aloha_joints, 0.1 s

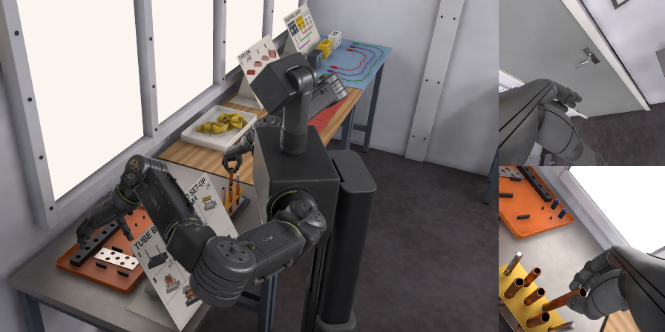R joints 74 143 -121 122 92 -10 -17, 143 -532 1017, 4 -1 -100, 96 -28 4, 6, tips 13 28 104, 20 45 105, 5 49 105, -9 36 49, -18 34 44. L joints 118 52 -96 119 79 -81 68, 493 165 1297, 0 0 -100, -100 0 0, 81, tips 13 10 103, 18 -89 104, 3 -90 105, -11 -90 102, -24 -88 86. Torso joints 878. Base. Camera 322 1102 2071, -13 -84 -53, -99 12 4
[2.059, 0.908, -1.678, 2.076, 1.373, -1.417, 1.188, 1.00, 0.013, 0.010, 0.103, 0.018, -0.089, 0.104, 0.003, -0.090, 0.105, -0.011, -0.090, 0.102, -0.024, -0.088, 0.086, 1.296, 2.494, -2.116, 2.133, 1.608, -0.172, -0.294, 0.08, 0.013, 0.028, 0.104, 0.020, 0.045, 0.105, 0.005, 0.049, 0.105, -0.009, 0.036, 0.049, -0.018, 0.034, 0.044, 0.878, 0.000, 0.000, 0.000]

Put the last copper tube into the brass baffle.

[2.058, 0.908, -1.679, 2.076, 1.372, -1.416, 1.189, 1.00, 0.013, 0.010, 0.103, 0.018, -0.089, 0.104, 0.003, -0.090, 0.105, -0.011, -0.090, 0.102, -0.024, -0.088, 0.086, 1.302, 2.485, -2.132, 2.124, 1.599, -0.161, -0.290, 0.00, 0.014, 0.034, 0.103, 0.020, 0.043, 0.104, 0.006, 0.045, 0.104, -0.009, 0.035, 0.048, -0.018, 0.034, 0.044, 0.878, 0.000, 0.000, 0.000]
